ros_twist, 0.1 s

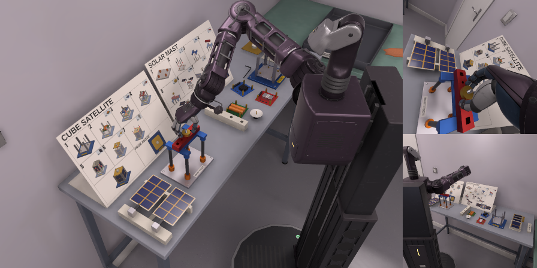R 452 -113 186, -1 -1 -100, 93 37 -1, 32, tips 12 17 104, 20 62 106, 6 62 106, -8 34 53, -18 34 47. Base. Camera 347 788 1099, 4 -70 -71, -100 -6 0

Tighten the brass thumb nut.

twist: {linear: {x: 0.004, y: 0.002, z: 0.000}, angular: {x: 0.00, y: -0.01, z: 1.20}}
gripper: {position: 0.022}
thumb: {thumb_x: 0.000, thumb_y: 0.000, thumb_z: 0.000}
index: {index_x: 0.000, index_y: 0.000, index_z: 0.000}
middle: {middle_x: 0.004, middle_y: 0.019, middle_z: 0.001}
ring: {ring_x: 0.000, ring_y: 0.000, ring_z: 0.000}
little: {little_x: 0.000, little_y: 0.000, little_z: 0.000}
cmd_vel: {linear: {x: 0.000, y: 0.000}, angular: {z: 0.00}}
